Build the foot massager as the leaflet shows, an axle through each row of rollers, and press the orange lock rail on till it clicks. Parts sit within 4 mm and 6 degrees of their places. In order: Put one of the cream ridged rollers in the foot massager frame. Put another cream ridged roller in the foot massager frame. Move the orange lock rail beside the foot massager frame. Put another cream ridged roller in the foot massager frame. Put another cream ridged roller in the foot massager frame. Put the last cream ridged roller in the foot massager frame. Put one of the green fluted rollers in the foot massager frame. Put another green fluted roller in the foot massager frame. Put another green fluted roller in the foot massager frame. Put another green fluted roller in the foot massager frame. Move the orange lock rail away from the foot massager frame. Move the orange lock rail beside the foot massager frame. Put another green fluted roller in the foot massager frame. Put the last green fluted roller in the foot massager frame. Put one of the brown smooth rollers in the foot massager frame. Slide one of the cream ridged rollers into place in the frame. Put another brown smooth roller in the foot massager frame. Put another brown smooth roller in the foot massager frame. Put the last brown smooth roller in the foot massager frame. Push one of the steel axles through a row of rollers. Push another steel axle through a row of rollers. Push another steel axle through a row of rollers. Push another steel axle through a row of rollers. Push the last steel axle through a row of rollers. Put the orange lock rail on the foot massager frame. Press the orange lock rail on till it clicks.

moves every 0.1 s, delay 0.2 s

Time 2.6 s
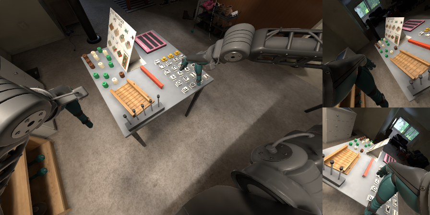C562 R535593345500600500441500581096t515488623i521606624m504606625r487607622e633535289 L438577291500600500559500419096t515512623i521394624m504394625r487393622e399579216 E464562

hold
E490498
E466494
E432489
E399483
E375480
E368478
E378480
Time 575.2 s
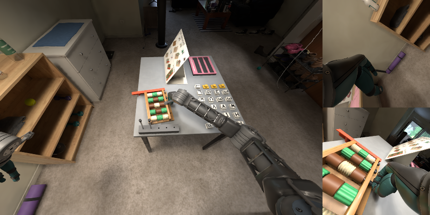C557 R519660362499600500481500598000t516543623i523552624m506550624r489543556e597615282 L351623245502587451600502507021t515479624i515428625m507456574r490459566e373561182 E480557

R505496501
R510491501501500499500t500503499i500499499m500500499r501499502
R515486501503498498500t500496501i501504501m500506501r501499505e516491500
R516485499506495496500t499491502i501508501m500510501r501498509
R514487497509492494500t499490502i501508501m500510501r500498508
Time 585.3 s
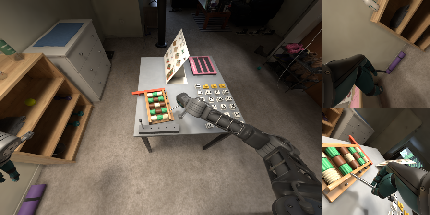C557 R535644349512596524461482590004t515537624i523556625m506556625r489543556e619612270 L351623245502587451600502507021t515479624i515428625m507456574r490459566e373561181 E480557

R513515513488511507500
R509517510490508506500
R503520506494505503500
R497521501498502501500
R494520499
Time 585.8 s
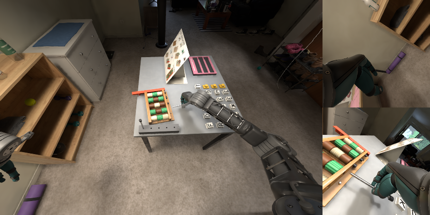C557 R542652355501600502479498598004t515537624i523556625m506556625r489543556e617613271 L351623245502587451600502507021t515479624i515428625m507456574r490459566e373561181 E480557

R495514498500500500500
hold
hold
hold
R499499500
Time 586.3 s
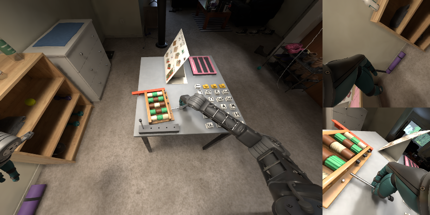C557 R540660354500600500481500598004t515537624i523556625m506556625r489543556e614616270 L351623245502587451600502507021t515479624i515428625m507456574r490459566e373561182 E480557

R497499500500501500500
R495498501
R494498500500501499500
R495499500500501499500
R495500499
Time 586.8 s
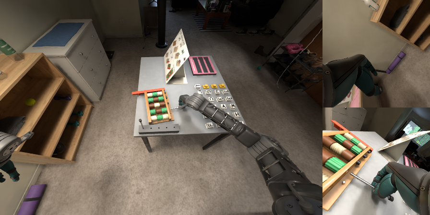C557 R539659355500600500482500598004t515537624i523556625m506556625r489543556e613616270 L351623245502587451600502507021t515479624i515428625m507456574r490459566e373561182 E480557

R495500499
R495500498
R495499499
R494499499
R494500500
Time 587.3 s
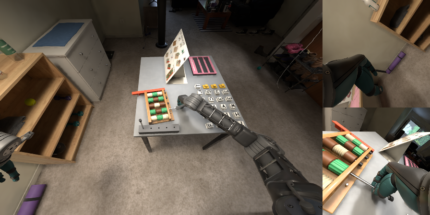C557 R536659354501600500483500598004t515537624i523556625m506556625r489543556e611617271 L351623245502587451600502507021t515479624i515428625m507456574r490459566e373561182 E480557

R494500499
R494500499
R494500499
R494501499
R494500499
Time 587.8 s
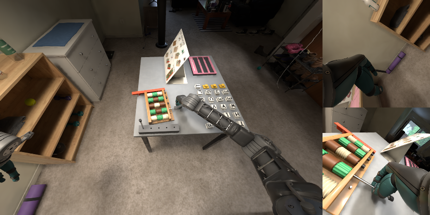C557 R533659354501600500483500598004t515537624i523556625m506556625r489543556e609618272 L351623245502587451600502507021t515479624i515428625m507456574r490459566e373561182 E480557

R494500499
R494500499
R494501499
R494500499
R494500499
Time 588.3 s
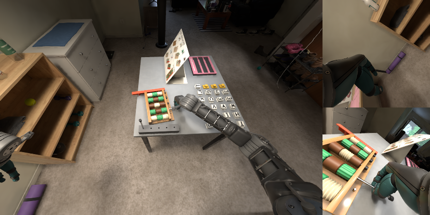C557 R530659353501600500483500598004t515537624i523555625m506556625r489543556e606619273 L351623245502587451600502507021t515479624i515428625m507456574r490459566e373561182 E480557

R495500499
R495500499
R495499499
R494499499
R494500499
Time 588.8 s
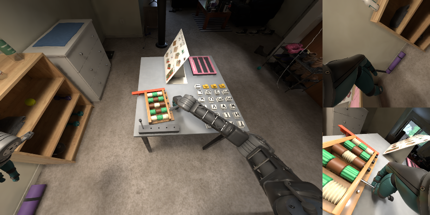C557 R527659352501600500483500598004t515537624i523555625m506556625r489543556e604620273 L351623245502587451600502507021t515479624i515428625m507456574r490459566e373561182 E480557

R494500499
R494500499
R494500498
R494500498
R494500498
